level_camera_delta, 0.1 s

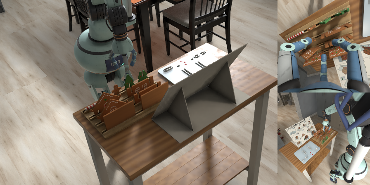R -169 899 1321, 0 100 0, 94 1 -34, 59, tips 0 -44 147, 29 17 147, -29 17 147. Base. Camera 1080, -8 62 78, 99 12 0

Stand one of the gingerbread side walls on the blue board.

R513508504500518500484t500512500i496497500m506497500 B500500500
